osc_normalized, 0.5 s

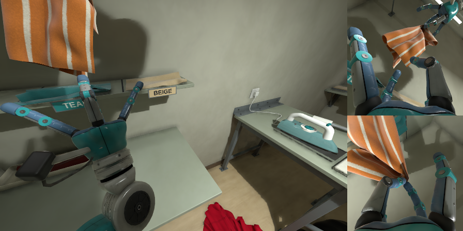R 467 61 1479, 72 42 -56, 48 28 83, 0, tips 0 -7 121, 76 0 122, 0 4 119, -76 0 122. L 404 58 1219, 64 19 75, -71 -21 67, 32, tips 0 23 123, 95 0 110, 0 -23 123, -95 0 109. Base. Head -18 32. Camera 161 -28 1290, 81 -26 -53, -31 -95 0

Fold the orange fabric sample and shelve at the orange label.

[0.000, 0.000, 0.000, 0.000, 0.000, 0.000, 1.00, 0.000, 0.000, 0.000, 0.000, 0.000, 0.000, 0.000, 0.000, 0.000, 0.000, 0.000, 0.000, 0.114, 0.045, 0.113, 0.000, 0.000, 0.000, 0.50, 0.000, 0.000, 0.000, 0.000, 0.000, 0.000, 0.000, 0.000, 0.000, 0.000, 0.000, 0.000, 0.000, 0.000, 0.000, 0.000, 0.000]
